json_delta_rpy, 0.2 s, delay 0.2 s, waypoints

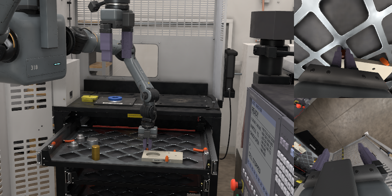R 579 -276 1628, 0 0 -100, 0 -100 0, 94. L 284 524 1060, 0 0 -100, 94 35 0, 15. Base. Camera 1120 -1177 1726, -44 88 -20, 89 45 2

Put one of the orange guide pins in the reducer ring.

{"right": {"position": {"x": -0.5, "y": 0.4, "z": 0.9}}, "left": {"position": {"x": 0.2, "y": 0.1, "z": 6.2}, "rotation": {"roll": 0.0, "pitch": -0.1, "yaw": 0.0}, "grip": 0.00}, "base": {"forward": 0.1, "left": -0.2, "turn_left": 0.0}}
